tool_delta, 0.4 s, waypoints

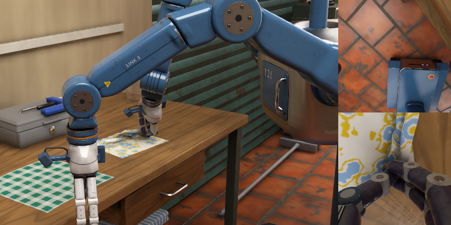R -60 540 1583, -11 82 56, -43 -55 72, 0, tips 0 -4 146, 12 0 145, -12 3 148. L -160 497 963, 0 100 0, -22 0 98, 126, tips 0 75 145, 12 -74 147, -12 -74 147. Camera 567, 0 29 96, 100 -1 0

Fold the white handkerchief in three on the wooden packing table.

R498500503503501500501t500509495i500496498m500491496 L500501499500500500500
